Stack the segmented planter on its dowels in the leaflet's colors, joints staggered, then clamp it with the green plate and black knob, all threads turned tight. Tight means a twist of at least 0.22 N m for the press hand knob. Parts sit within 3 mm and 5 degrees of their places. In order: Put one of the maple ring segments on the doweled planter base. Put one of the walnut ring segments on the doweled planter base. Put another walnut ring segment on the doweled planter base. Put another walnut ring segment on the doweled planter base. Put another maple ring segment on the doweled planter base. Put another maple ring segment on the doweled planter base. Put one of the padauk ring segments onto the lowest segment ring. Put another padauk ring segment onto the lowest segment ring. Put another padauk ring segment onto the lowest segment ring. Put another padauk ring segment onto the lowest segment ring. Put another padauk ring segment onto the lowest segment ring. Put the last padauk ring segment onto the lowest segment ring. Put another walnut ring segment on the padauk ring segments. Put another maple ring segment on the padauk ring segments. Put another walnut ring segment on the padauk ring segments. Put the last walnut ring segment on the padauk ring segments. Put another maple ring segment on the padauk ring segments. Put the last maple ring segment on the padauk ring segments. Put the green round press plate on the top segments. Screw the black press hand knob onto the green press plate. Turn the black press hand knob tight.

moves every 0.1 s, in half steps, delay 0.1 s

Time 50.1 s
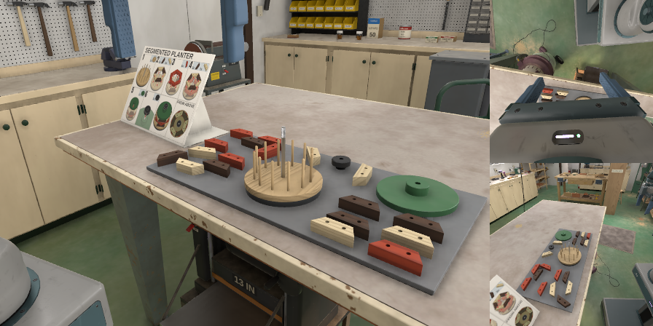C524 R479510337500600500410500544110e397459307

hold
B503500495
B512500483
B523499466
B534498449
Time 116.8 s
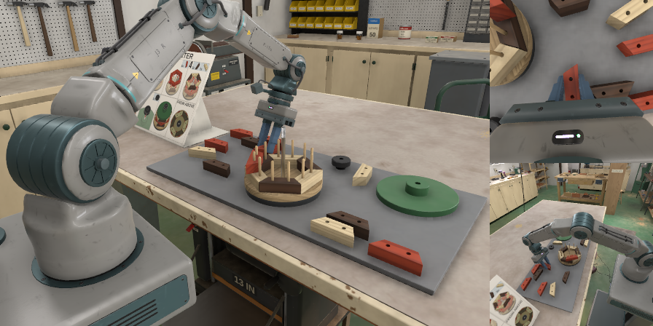C524 R505595488470592475436500577027e467504446

R501406484500504500500
R500406463500510500500
R502420432500522500500
R500440406498530500500
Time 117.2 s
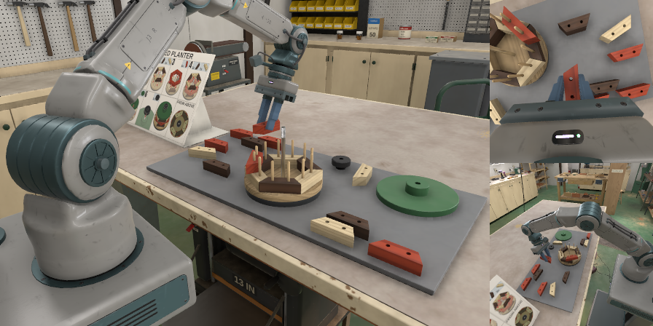C524 R505576483469592477440500580027e464493440

R501466391498534500500
R502486393498534500500e484440444
R501496418498526500500e487460460
R501498449500516500500e493478475
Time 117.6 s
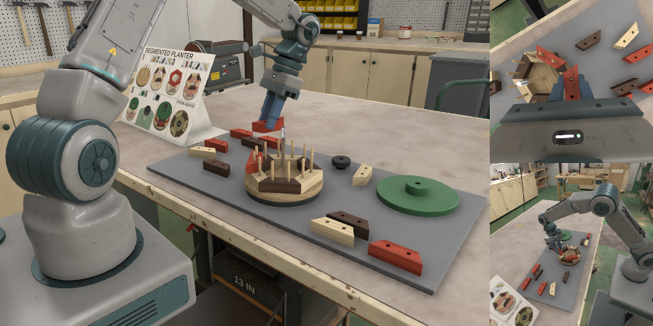C524 R505570461464592485462500592027e461478427

R501504477500508500500
R501510494
R500510500
R500506500
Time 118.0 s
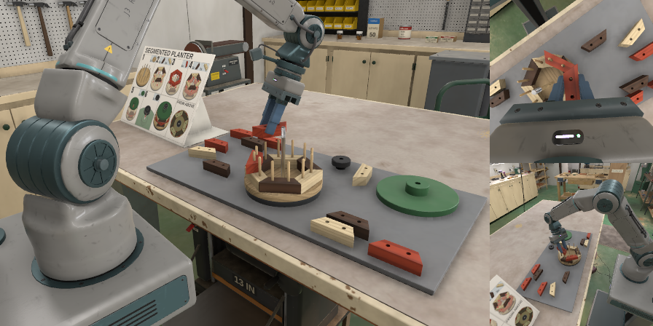C524 R505571457463592487466500594027e460475424

hold
R500502500
R500502500
R500502500
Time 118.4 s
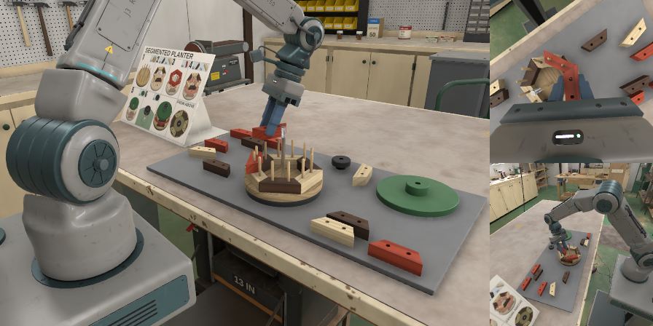C524 R505572457463592487466500594027e460475425

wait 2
R500502498
R500504498
R500506498
R500508500
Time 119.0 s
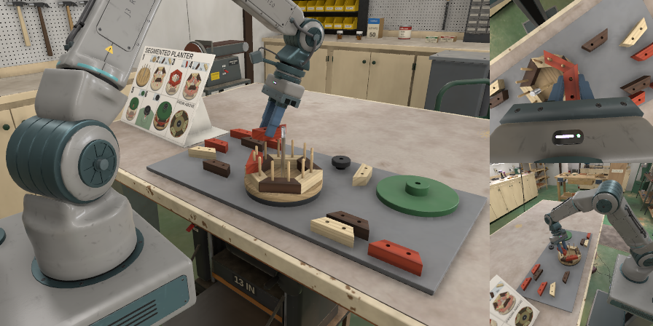C524 R505572457463592487466500594027e460476425

R500514500
R500520500
R500532500
R500542500
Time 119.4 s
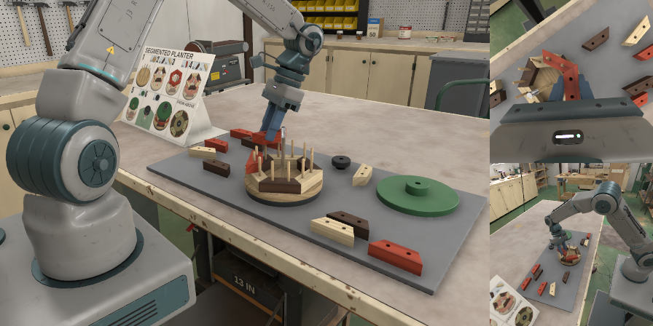C524 R505575457463592487466500594027e461477426

R500544500
R500538498
R500524498
R500512500
